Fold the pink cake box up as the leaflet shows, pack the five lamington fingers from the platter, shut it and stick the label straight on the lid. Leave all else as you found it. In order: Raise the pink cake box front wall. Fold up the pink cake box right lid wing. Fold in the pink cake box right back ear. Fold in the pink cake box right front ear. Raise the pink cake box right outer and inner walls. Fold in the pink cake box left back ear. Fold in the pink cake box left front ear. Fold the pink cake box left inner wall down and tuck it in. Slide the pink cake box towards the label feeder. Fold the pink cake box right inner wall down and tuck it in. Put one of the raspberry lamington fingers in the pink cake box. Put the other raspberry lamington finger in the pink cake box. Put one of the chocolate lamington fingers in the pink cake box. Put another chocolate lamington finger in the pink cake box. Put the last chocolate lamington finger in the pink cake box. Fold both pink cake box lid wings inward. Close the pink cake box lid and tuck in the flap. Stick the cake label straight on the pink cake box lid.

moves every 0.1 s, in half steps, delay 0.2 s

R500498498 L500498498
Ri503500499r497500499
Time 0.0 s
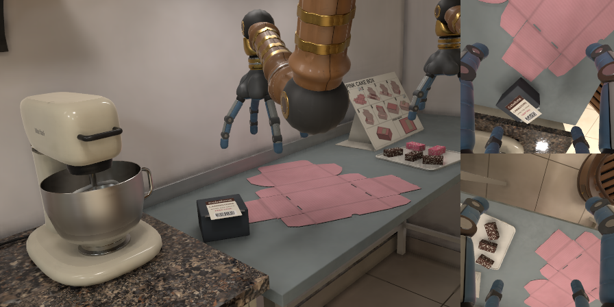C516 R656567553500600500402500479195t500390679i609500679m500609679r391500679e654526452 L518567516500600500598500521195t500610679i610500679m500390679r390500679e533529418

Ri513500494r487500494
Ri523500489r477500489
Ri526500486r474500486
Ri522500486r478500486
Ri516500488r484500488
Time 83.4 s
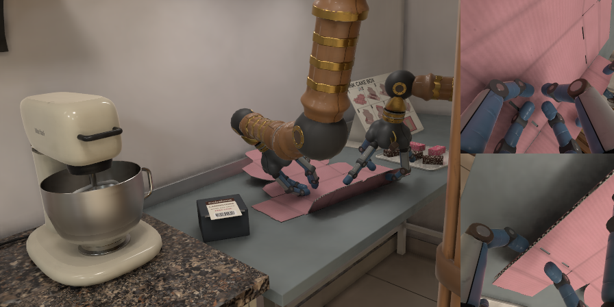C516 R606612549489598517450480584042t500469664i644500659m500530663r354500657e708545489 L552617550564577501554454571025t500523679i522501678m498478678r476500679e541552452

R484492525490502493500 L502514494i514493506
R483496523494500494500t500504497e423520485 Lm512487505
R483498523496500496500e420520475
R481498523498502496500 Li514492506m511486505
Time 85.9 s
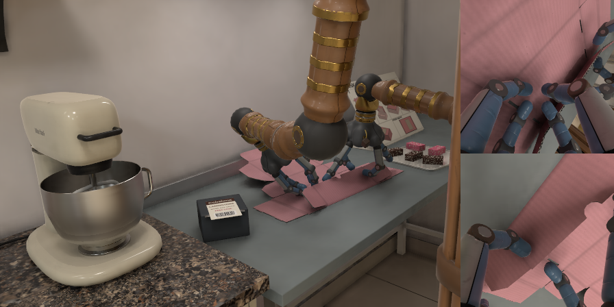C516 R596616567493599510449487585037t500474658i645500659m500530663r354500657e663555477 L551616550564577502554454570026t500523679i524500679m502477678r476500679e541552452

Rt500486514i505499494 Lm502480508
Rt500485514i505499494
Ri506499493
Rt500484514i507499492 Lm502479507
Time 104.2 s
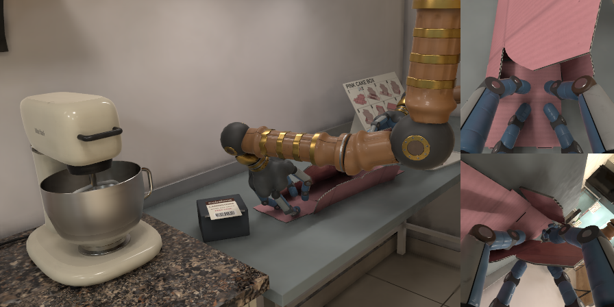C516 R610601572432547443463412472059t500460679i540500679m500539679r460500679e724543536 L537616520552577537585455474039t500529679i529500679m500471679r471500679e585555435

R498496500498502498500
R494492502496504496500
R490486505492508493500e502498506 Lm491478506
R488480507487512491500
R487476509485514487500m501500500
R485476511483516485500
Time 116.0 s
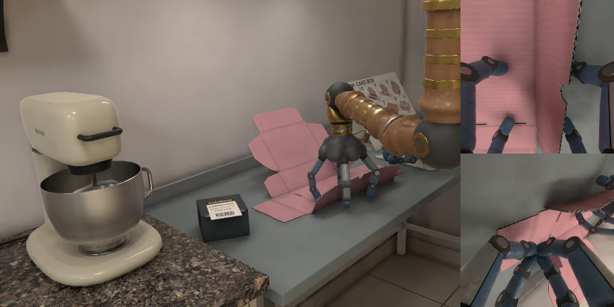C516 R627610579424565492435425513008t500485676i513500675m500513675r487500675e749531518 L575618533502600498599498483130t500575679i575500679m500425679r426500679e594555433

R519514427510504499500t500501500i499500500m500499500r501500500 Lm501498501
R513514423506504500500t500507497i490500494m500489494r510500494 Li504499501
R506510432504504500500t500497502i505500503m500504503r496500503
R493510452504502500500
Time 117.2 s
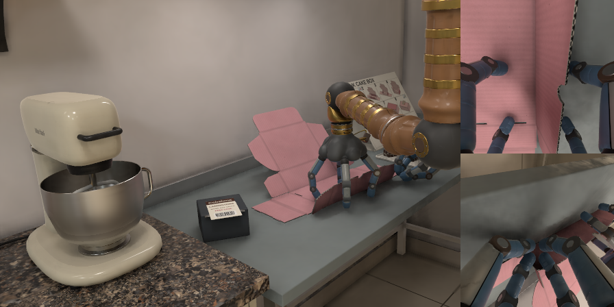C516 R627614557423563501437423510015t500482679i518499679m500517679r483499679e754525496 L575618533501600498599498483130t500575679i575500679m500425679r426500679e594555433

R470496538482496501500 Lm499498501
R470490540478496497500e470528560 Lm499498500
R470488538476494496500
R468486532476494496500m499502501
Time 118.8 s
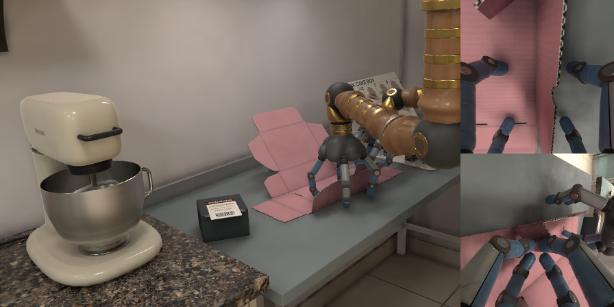C516 R600609562449563441415455526017t500482679i516500678m500518679r483499679e716546538 L575618533502600498599498483129t500575679i574500678m500426678r426500679e594555433

R491502487497492492500i503501502
R497500492 Lm500496501
hold
hold
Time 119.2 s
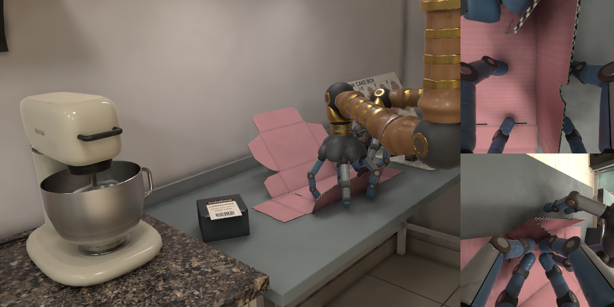C516 R598610559459564435410462520016t500482679i517500679m500518679r483499679e708547542 L575618533502600498599498483129t500575679i575500678m500426678r426500679e594555433

hold
R502500504504504504500
R505500514506508508500
R514498523507512510500i502499500
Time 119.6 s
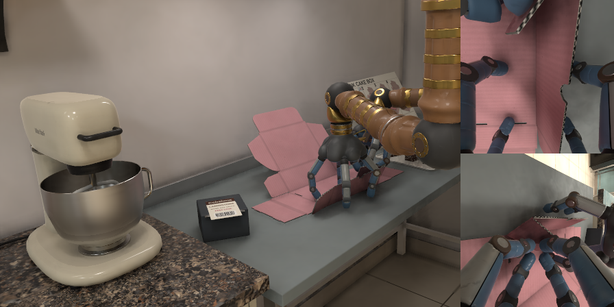C516 R598610559458564436410461520016t500482679i518501679m500518679r483499679e708547542 L575618533502600498599498483130t500575679i575500679m500425678r426500679e594555433

R520496527509516511500e543492483 Lm500496502
R526494528511518515500i501499500
R530494526511518517500t500498500i503499500m500503500r497501500
R533496522513520515500t500492500i507500500m500508500r491501500
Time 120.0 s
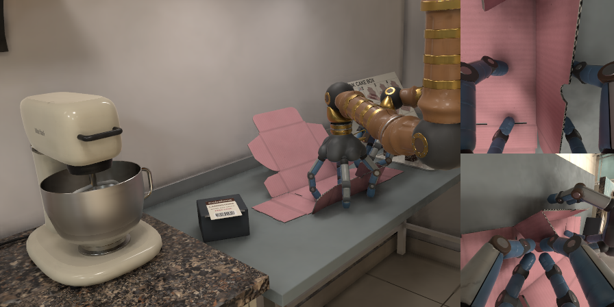C516 R601609565447564445416453526016t500482679i519500679m500518679r483499679e715546539 L575618533502600498599498483130t500575679i575500679m500426679r426500679e594555433

R537496520515518513500t500487500i512500500m500514500r486500500
R541496517519514513500t500483500i516500500m500517500r482500500 L500510494
R545496513523512511500t500482500i518500500m500519500r481500500 L502504496m500495501
R547496511524510506500t500482500i519500500m500519500r481500500 L500496498i506499501
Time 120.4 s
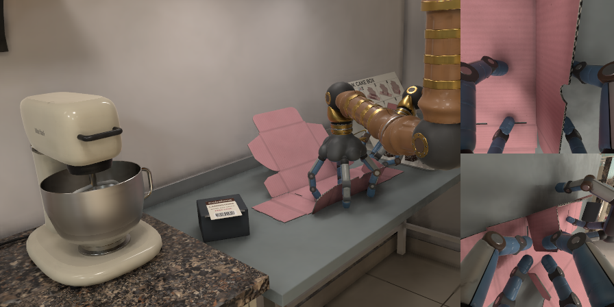C516 R608608571433563460426441531034t500472679i527500679m500526679r474500679e728543531 L575618533501600497599498483130t500575679i575500679m500425679r426500679e594555433

R545494507524510506500t500482500i519500500m500519500r481500500e556470460 L500488496t500497500i500500501m499499500r502500500
R540488501526506506500t500482500i519500500m500519500r481500500 L500482496t500495500i497501500m500502499r505500500
R536484498526504506500i514500500m500514500r486500500 L502482496502500500500i498501499m500502499
R532478496526502504500 L502486496508500501500t500495500i497501499m500503499r505500500
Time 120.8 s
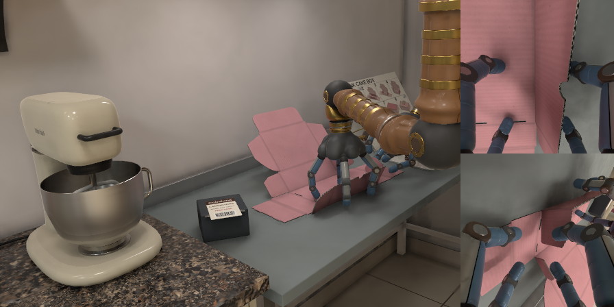C516 R618608574427565477431431524079t500450679i549500679m500549679r451500679e740537521 L575616533503600495598496483131t500574679i579499680m500423680r427500679e594555434

R530474494528502504500 L502490494514500503500t500495500i496500500m500504500r505500500
R526476492528502504500 L504492494516500505500t500495500i495500500m500505500r505500500
R523482490526502504500 L506492494516500507500t500495500i495500500m500505500r505500500
R519496491518506503500 L508494494518500507500t500495500i495500500m500505500r505500500
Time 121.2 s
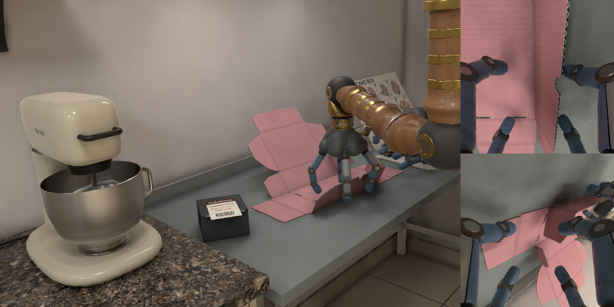C516 R625603574425565493434425510100t500440679i559500679m500559679r440500679e750531511 L575613533502600503599499483121t500567679i575500679m500427679r433500679e596555431

R518510493510512501500 L509498491518500505500t500495500i495500500m500505500r505500500
R511520491506514502500 L510498493516498505500t500495500i495500500m500505500r506500500
R505522492502514500500 L508498495516498507500t500495500i495500500m500505500r506500500
R502514494500508500500 L508500495518502505500t500495500i495500500m500505500r506500500
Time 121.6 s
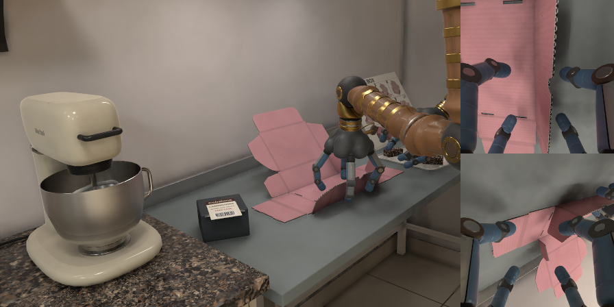C516 R629603573424564505436423505100t500440679i560500679m500560679r440500679e754527502 L577612532498599515599505483109t500561679i569500679m500432679r438500679e602554422

L510500495518504501500t500494500i495500500m500505500r506500500
L512500497518504501500t500494500i495500500m500506500r506500500
L512500497518504501500t500494500i495500500m500506500r506500500
L512500497518506499500t500494500i495500500m500506500r506500500
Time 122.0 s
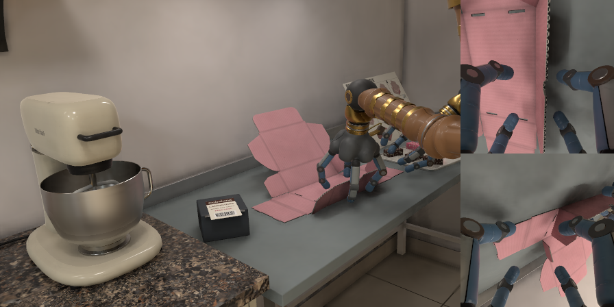C516 R629605573424564509436423507100t500440679i560500679m500560679r440500679e753527497 L579612532496596528598509483097t500555679i564500679m500438679r445500679e608552413

L514500495518504499500t500494500i494500500m500506500r506500500
L512500497518504501500t500494500i494500500m500506500r506500500
L512500499516504501500t500494500i494500500m500506500r506500500
L510500499512504499500t500494500i494500500m500506500r506500500
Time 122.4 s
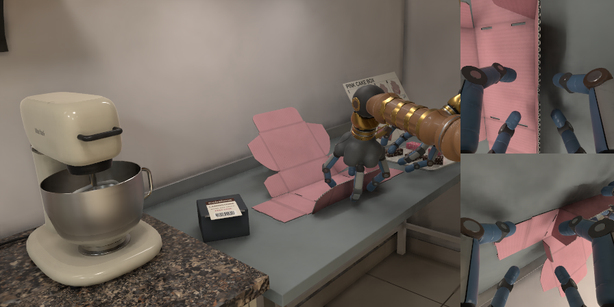C516 R629605573424564509436423507100t500440679i560500679m500560679r440500679e753527498 L582612532497591540598511481082t500547679i558500679m500445679r452500679e613550405

L506500498510502499500t500494500i494500500m500506500r506500500
Lt500494500i494500500m500506500r506500500
L500500498t500494500i494500500m500506500r506500500
Lt500494500i494500500m500506500r506500500
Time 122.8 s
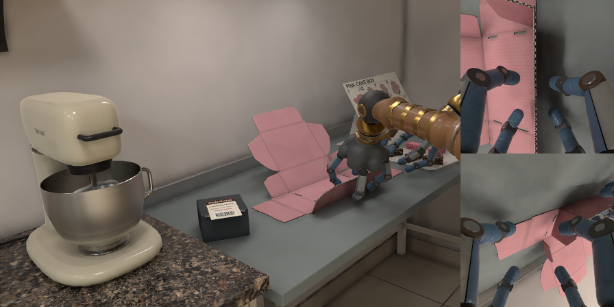C516 R629605573424564509436423507100t500440679i560500679m500560679r440500679e753527498 L584612533498588548597513480068t500540679i551500679m500452679r459500679e616548400

Lt500494500i494500500m500506500r506500500
Lt500494500i494500500m500506500r506500500
Lt500494500i494500500m500506500r506500500
Lt500494500i494500500m500506500r507500500
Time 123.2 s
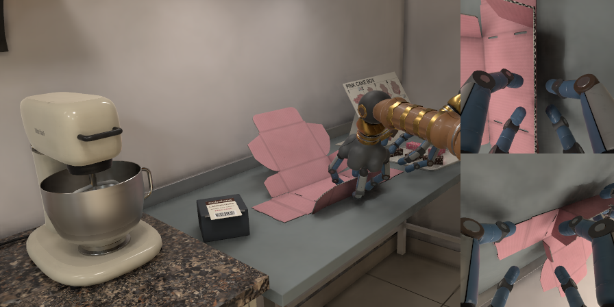C516 R629605573424564509436423507100t500440679i560500679m500560679r440500679e753527498 L584612533498588548597513480054t500532679i544500679m500459679r466500680e616548400

Lt500494500i494500500m500506500r507500500
Lt500494499i494500499m500506499r507500499
Lt500494499i494500499m500506499r507500499
Lt500495500i494500500m500506500r506500500
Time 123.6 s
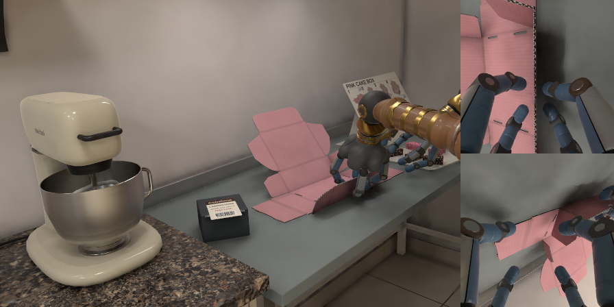C516 R629605573424564509436423507100t500440679i560500679m500560679r440500679e753527498 L584612533498588548597513480039t500525679i537500679m500466679r473500680e616548400

L498502498t500496500i495500500m500505500r505500500
Lt500496500i495500500m500505500r506500500
Lt500495500i495500500m500506500r506500499
Li495500500m500505500r506500499
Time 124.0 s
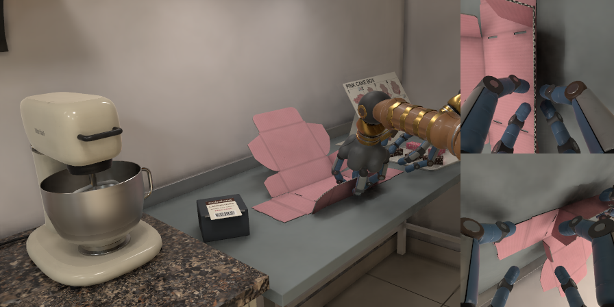C516 R629605573424564509436423507100t500440679i560500679m500560679r440500679e753527498 L584612533498588548597513480027t500519679i531500679m500472679r480500679e616548400

Lt500496500i495500500m500505500r506500500
Lt500495500i495500500m500506500r505500500
Lt500495500i495500500m500506500r505500500
Lt500495500i495500500m500506500r506500500
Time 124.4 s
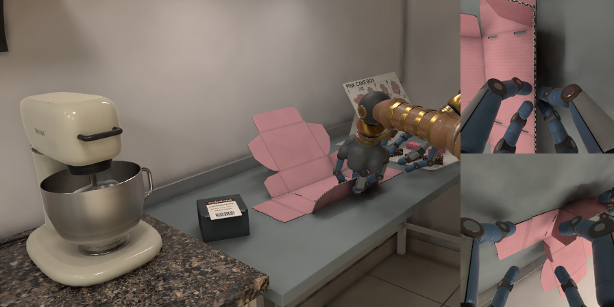C516 R629605573424564509436423507100t500440679i560500679m500560679r440500679e753527498 L584612533498588548597513480016t500514679i525500679m500478679r486500679e616548400

Lt500494499i494500499m500506499r506501499
Rt500495500i505500500m500505500r495500500 Lt500495499i494500500m500501499r504501499
R500496498500496502500t500489500i511500500m500511500r490500500 Lt500498499i494500500r502501498
R500492496500492506500t500485500i516500500m500516500r485500500 Lt500494497i494500497m499508496r510501495
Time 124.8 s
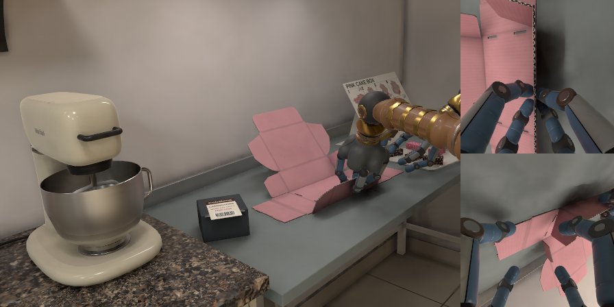C516 R629605573424564509436423507100t500440679i560500679m500560679r440500679e753527498 L584612533498588548597513480008t500510680i519500679m501482680r489499681e616548400

R500490494499490508500t500483500i518500500m500518500r482500500 Lt500485491i483501489m499522488r523501486
R500488494499488508500t500482500i518500500m500518500r481500500 Lt500477485i473501480m499532480r534501476
R500484496501488510500t500482500i518500500m500518500r481500500e512492525 Lt500475482i471501478m499533477r537502472
R498484496501488512500t500485500i519500500m500519500r481500500 Lt500476483i473502481m497531479
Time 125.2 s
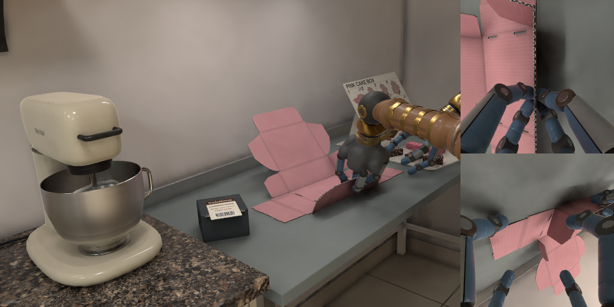C516 R629604572421561504439421504135t500422679i577500679m500577679r423500679e755525500 L584612533498588548597513480004t500509680i515499678m501485678r490498680e616548400

R498484496499486512500t500485500i519500500m500519500r482500500 Li474503482m497530479
R498484496499486512500t500477499i518500500m500518500r482500500 L498496500500500498500i475503483r536502473
R498486496499486512500i512500499m500512499 L498492500496500496500m496530479r536501473
R498488496501486512500t500484497e497504518 L496484502492500495500
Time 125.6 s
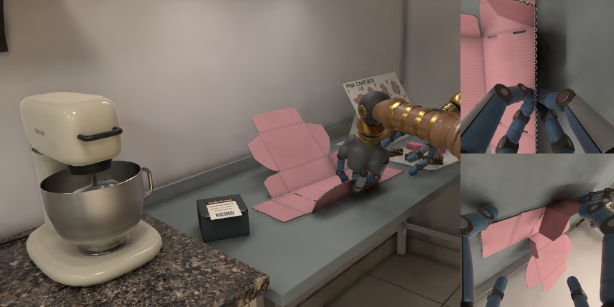C516 R629600571416554496446416499176t500405680i601500679m500601679r400500679e757524505 L584612533498588548597513480002t500508679i513498676m502487678r491498680e616548400

R496492496501486512500t500486495i502500500m500502500r498500500 L493474508487500491500i475504483
R496492498499486512500t500487495 L491466513481500487500
R496492498499486512500t500491496 L489462515479500483500m495529479r536501472
R496492498501488512500 L489464517479500483500i476504483
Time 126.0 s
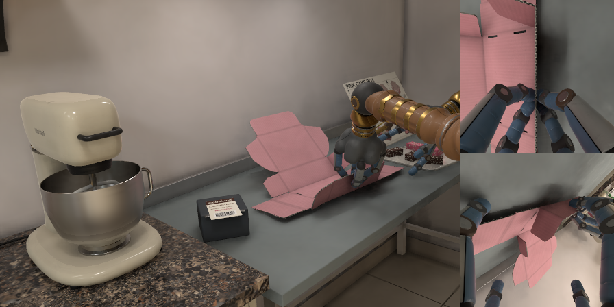C516 R629596570413548487453412494195t500392679i610500679m500610679r390500679e757524509 L583608534502591541598507480002t500508679i513498676m502487678r491498680e613550405

R496494496501492510500t500497499 L487470515481502487500
R494494502501494508500t500499500 L491478509487502491500
R489496513t500501501 L494488502494500494500t500476483i476505484m494529480r537501472
R481498519t500503501 Lt500476484
